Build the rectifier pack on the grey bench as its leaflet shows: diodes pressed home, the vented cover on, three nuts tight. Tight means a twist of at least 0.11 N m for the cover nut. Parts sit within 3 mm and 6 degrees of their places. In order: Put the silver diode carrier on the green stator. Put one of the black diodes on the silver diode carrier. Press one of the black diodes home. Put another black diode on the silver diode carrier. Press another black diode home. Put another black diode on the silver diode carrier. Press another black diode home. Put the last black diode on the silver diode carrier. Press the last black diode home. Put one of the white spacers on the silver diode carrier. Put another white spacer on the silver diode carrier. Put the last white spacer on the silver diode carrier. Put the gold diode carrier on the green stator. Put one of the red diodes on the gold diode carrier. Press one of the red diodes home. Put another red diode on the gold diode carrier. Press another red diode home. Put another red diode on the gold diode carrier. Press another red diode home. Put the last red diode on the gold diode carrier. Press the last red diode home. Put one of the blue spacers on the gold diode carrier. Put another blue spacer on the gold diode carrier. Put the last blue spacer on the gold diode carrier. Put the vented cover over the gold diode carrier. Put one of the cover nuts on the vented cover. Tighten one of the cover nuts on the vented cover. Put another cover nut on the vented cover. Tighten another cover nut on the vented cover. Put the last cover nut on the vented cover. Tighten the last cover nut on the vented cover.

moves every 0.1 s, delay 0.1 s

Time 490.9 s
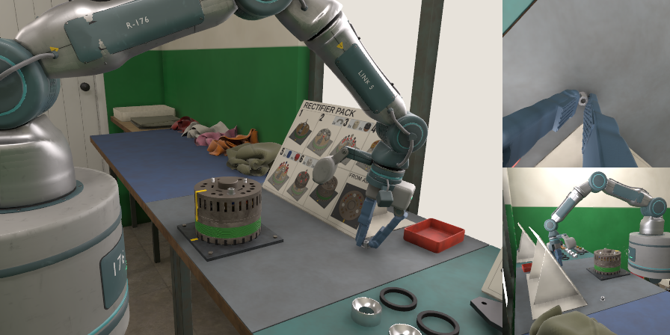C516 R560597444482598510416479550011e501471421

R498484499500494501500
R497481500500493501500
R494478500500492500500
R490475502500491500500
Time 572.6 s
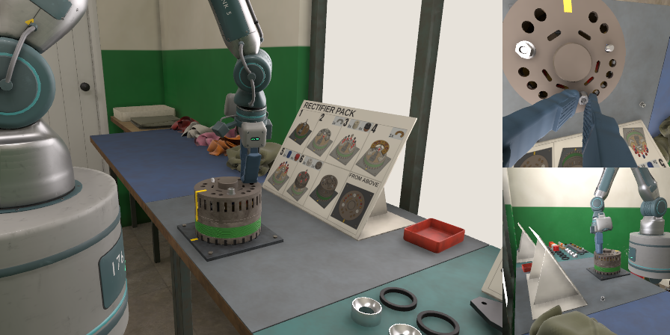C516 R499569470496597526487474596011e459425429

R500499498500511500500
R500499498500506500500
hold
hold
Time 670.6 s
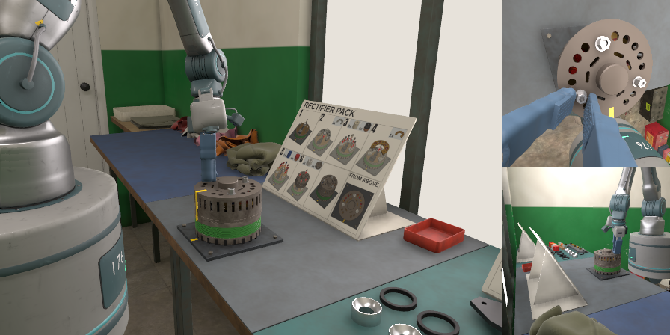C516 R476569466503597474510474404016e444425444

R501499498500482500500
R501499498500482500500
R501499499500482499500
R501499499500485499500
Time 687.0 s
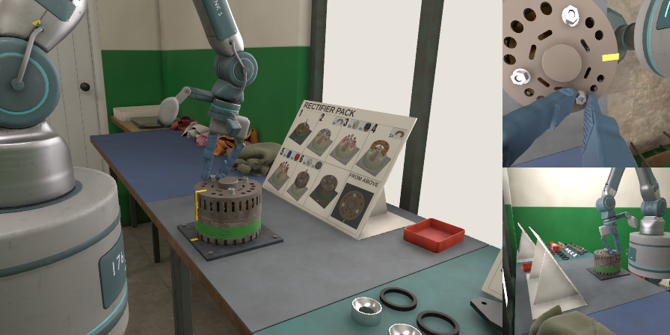C516 R475569470474597496404474486016e454426439

R498499498500481500500
R499499497500482500500
R499498497500482500500
R499498496500482500500
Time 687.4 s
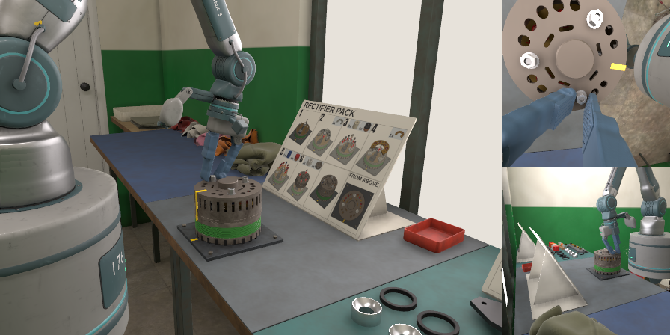C516 R475569469476597490412474460016e453427441

R499499496500482499500
R499499497500482499500
R499499497500481500500
R500498497500481500500
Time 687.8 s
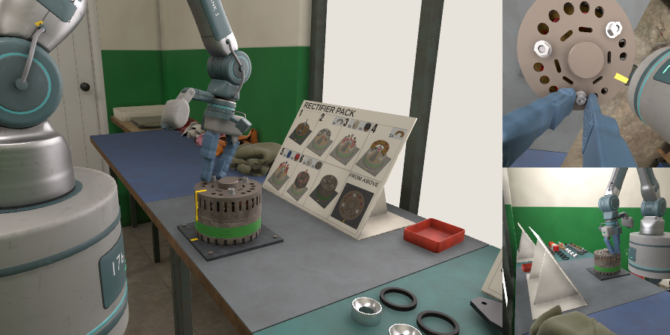C516 R475569468480597484426474438016e451427442

R500499497500482500500
R500499497500482500500
R500499497500482500500
R500499497500482499500
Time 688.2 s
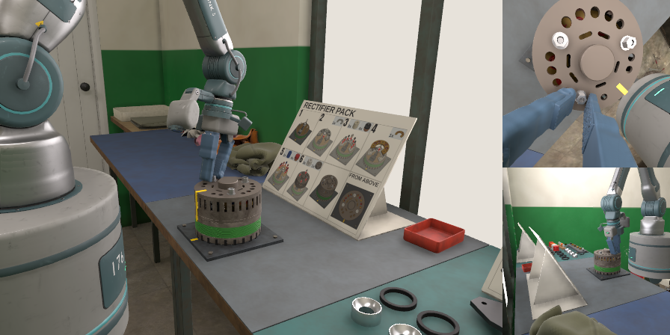C516 R475569467485597479446474420016e450427443

R500499497500482499500
R500498497500481500500
R501498498500481500500
R501499498500482500500
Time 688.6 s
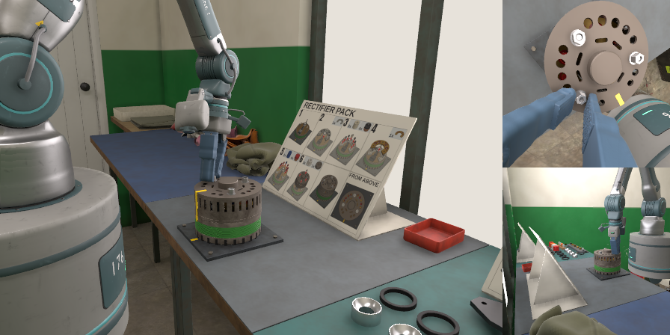C516 R476569467492597476470474408016e448426444

R500500497500482500500
R500499497500482500500
R501499498500482499500
R501499498500481499500
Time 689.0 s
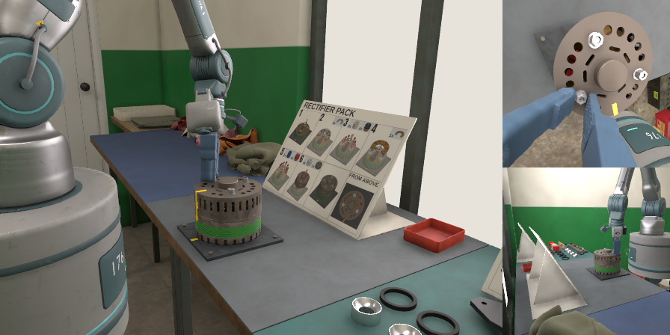C516 R476569466498597474496474403016e446425444

R501499498500481500500
R502498498500482500500
R502498498500482500500
R501499498500482499500
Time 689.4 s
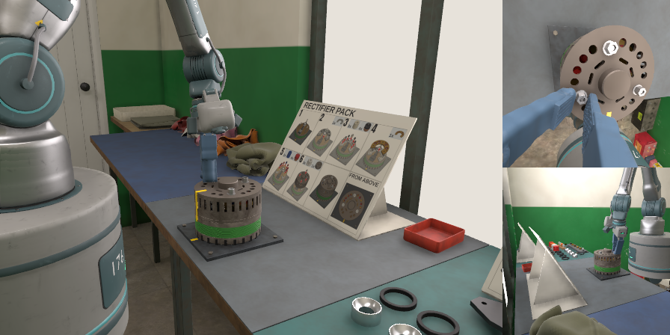C516 R477569466505597475523474406016e444424444

R501499499500482499500
R501499499500485500500
R500499499501489500500
hold
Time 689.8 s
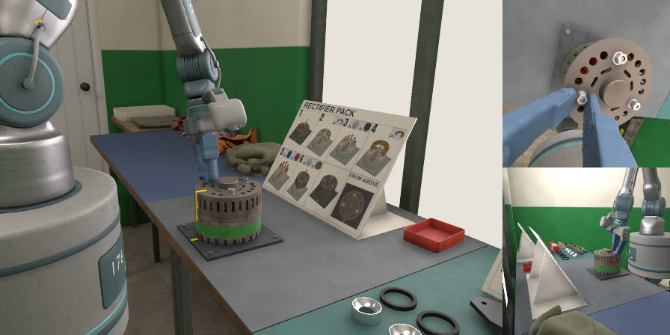C516 R478569466512597477546474415016e442424444

R499499499500498500500
hold
hold
R499498500
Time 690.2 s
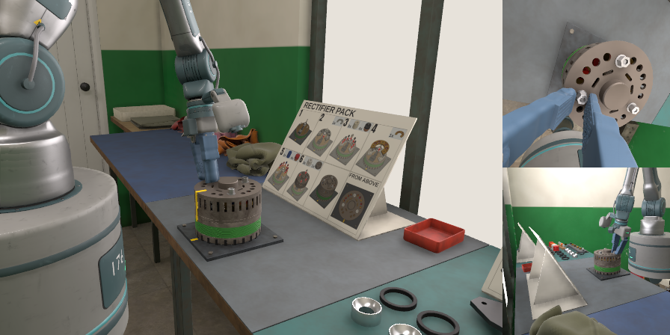C516 R478569465513597478551474418016e442423444

R499498500501500499493
R499498500
hold
hold
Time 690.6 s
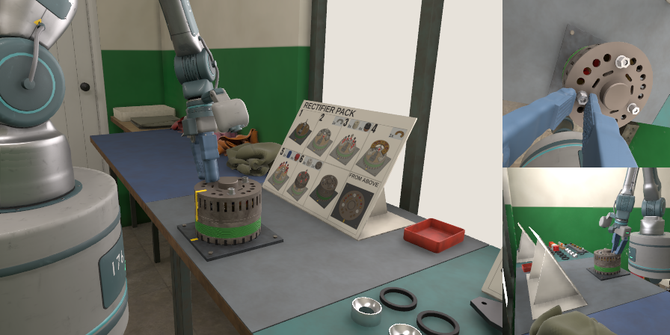C516 R478569466514597478550474418016e442423443

R499498499500500500497
hold
R499498499500501500497
R499498499500504500497
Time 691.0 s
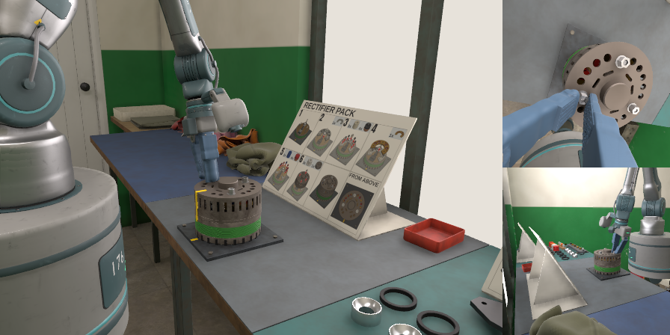C516 R478569466514597478550474418012e442423443

R499499499500509500497
R498499499501514500500
R498499500501517500500
R498499500500519500500
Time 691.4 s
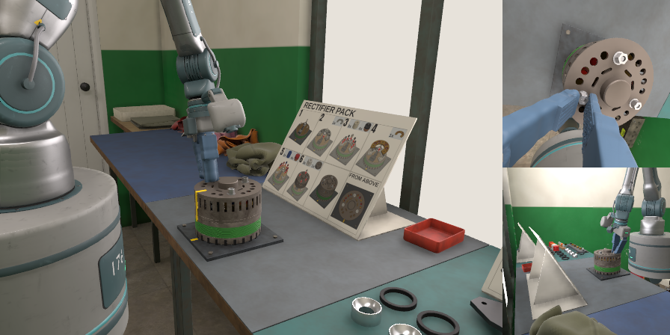C516 R477569466511597477540474412012e443424444

R498499500500519499500
R498499500500519499500
R498499500500519500500
R498499500501518500500
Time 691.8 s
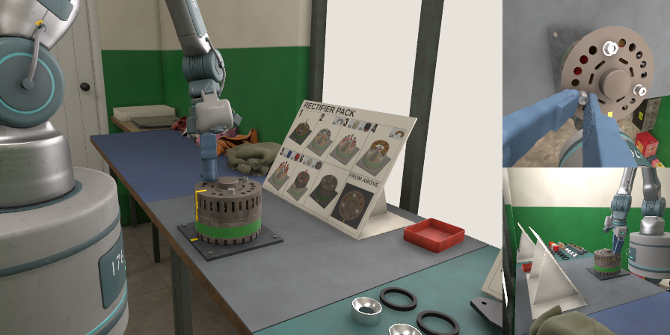C516 R477569466504597474515474405011e444425445

R498499500501518500500
R498499500500519500500
R498499500500519500500
R498499500500519500500
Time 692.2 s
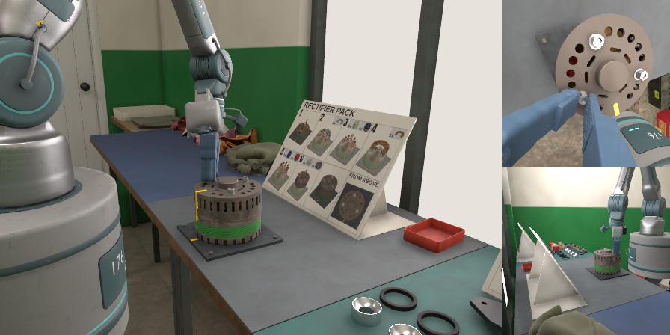C516 R476569467497597474488474404011e446426445

R498499500500519500500
R499499500500519499500
R499499500500518499500
R499499501501518500500
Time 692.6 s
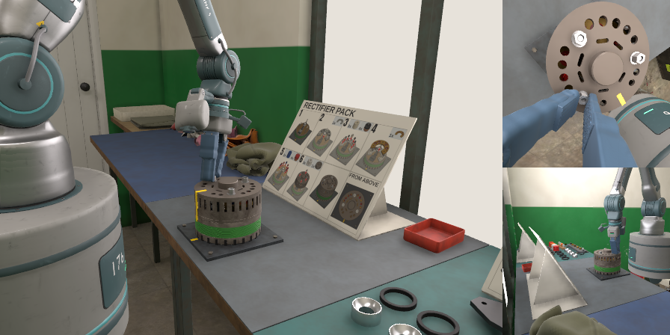C516 R476569467490597476462474411011e448426444

R499499501501519500500
R499499501500519500500
R499499501500518500500
R499499501500518500500
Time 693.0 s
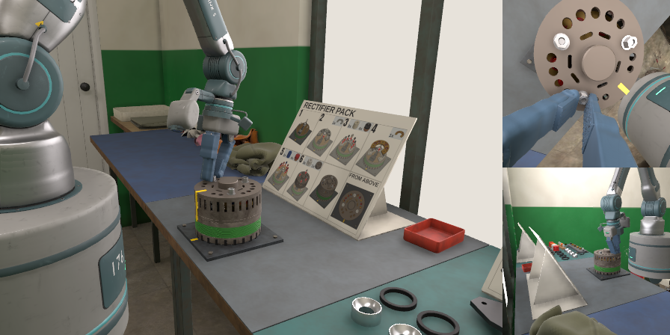C516 R476569468484597480439474425011e450427443

R500499501500519499500
R500499501500519499500
R500499501501518500500
R500499501501518500500
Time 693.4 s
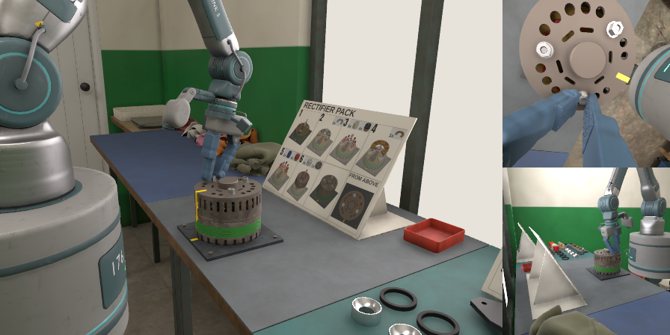C516 R476569469479597485421474445011e452427442

R500499501500518500500
R500499501500518499500
R500499501500519499500
R500499501500519500500
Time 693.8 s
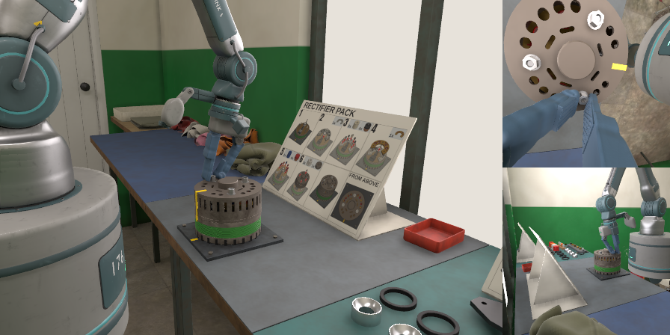C516 R476569470476597491409474468011e453427440

R500498501500518500500
R500499501500515500500
R500499500500511500500
R500499500
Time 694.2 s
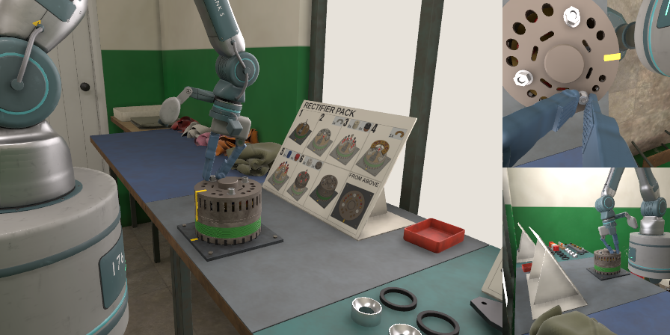C516 R476569470474597498404474493011e454426438

R500499500500502499500
hold
hold
R499499499501499500505
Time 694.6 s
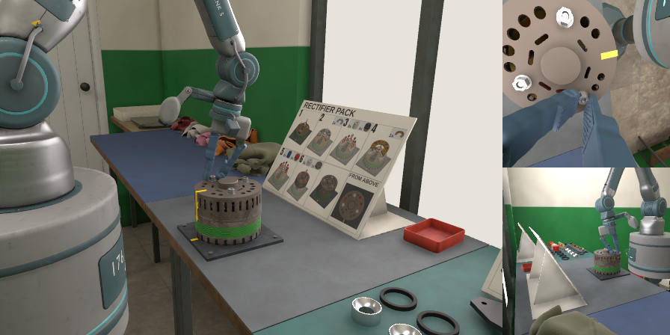C516 R476569471474597499403474498011e454426438

hold
hold
hold
R499498499
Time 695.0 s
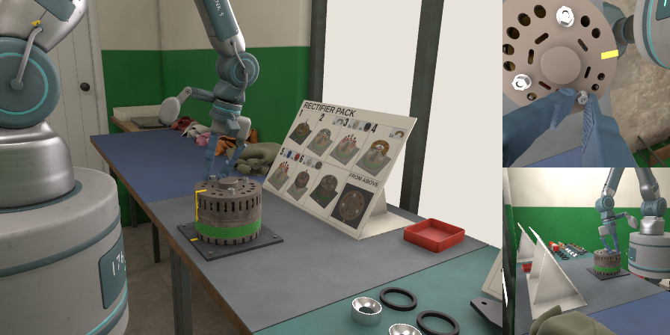C516 R476569471474597500403474498016e454426438

R498498499
R498499499500496500500
R498499498500491500500
R499499497500486500500
